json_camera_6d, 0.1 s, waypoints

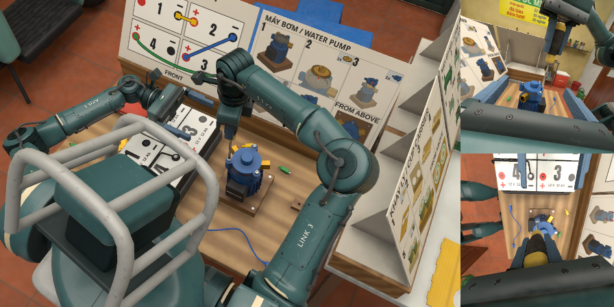R 2 -60 1030, -4 52 85, 23 -83 51, 29. L -84 -88 1130, 88 41 -22, -47 75 -48, 110. Base. Camera 1163, 3 -52 -85
{"right": {"position": [0.002, -0.060, 1.030], "rotation": [-0.971, -0.220, 0.089, 0.234, -0.825, 0.514], "gripper": 0.029}, "left": {"position": [-0.084, -0.088, 1.130], "rotation": [0.034, -0.524, -0.851, -0.466, 0.745, -0.477], "gripper": 0.110}, "base": [0.000, 0.000, 0.000]}

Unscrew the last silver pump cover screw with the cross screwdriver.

{"right": {"position": [0.001, -0.057, 1.034], "rotation": [-0.974, -0.213, 0.084, 0.225, -0.827, 0.516], "gripper": 0.000}, "left": {"position": [-0.083, -0.087, 1.129], "rotation": [0.030, -0.521, -0.853, -0.471, 0.745, -0.472], "gripper": 0.110}, "base": [0.000, 0.000, 0.000]}
